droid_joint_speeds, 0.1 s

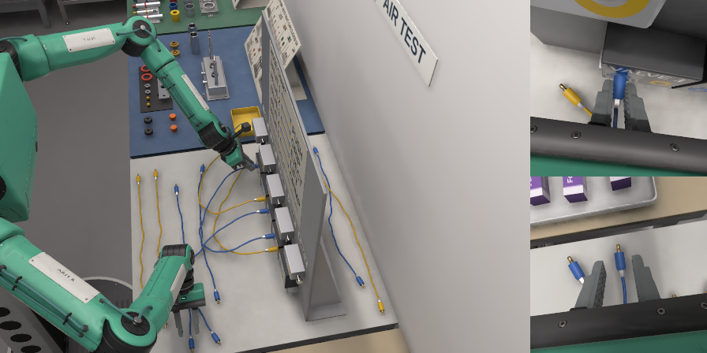R joints 69 42 -115 105 -128 93 -13, 454 -331 61, -1 -57 -82, -100 0 1, 31. L joints 79 30 -123 80 39 -39 89, 721 215 68, 57 0 -82, 0 -100 0, 13. Torso joints 831. Base. Camera 540 -936 1355, 13 64 -76, 98 -20 0

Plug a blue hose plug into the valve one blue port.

[0.00, 0.00, 0.00, -0.01, 0.01, 0.00, -0.01, 0.71, -0.01, -0.04, 0.00, -0.09, 0.07, 0.05, -0.07, 1.00, 0.000, 0.000, 0.000, 0.00]
